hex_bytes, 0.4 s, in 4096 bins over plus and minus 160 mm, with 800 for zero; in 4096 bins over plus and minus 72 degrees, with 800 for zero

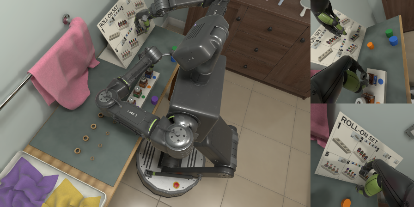R -19 853 952, 0 100 -1, -77 1 64, 33, tips 15 23 124, 23 71 125, 6 71 125, -10 41 66, -21 39 60. L 24 939 759, 0 100 -5, 26 -5 -96, 11, tips 17 -28 124, 16 -63 125, 6 -45 62, -10 -43 56, -22 -42 50. Base. Camera 1836, 5 87 49, 100 -6 0

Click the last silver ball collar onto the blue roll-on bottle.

800800800800800800A82800800800800800800800800800800800800800800800800802821800800800FFF800800800800800800800800800800800800800800800800800800
